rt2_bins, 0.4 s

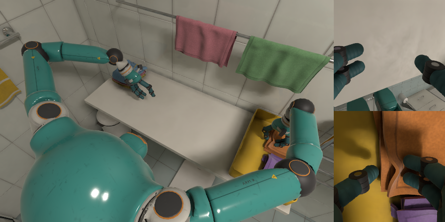R 595 -407 900, 1 3 -100, 3 -100 -3, 28, tips 0 -21 145, 12 24 147, -12 24 146. L 439 181 976, 15 -54 -83, 5 -83 55, 59, tips 0 39 145, 12 -38 147, -12 -37 147. Base. Camera -11 -280 1667, 48 37 -79, 58 -81 -2

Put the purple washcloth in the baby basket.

0 128 131 162 128 128 128 193 128 127 128 128 125 128 128 126 128 128 128 128 128 128 128 134 128 128 128 128 128 128 128 128 128 128 128 128
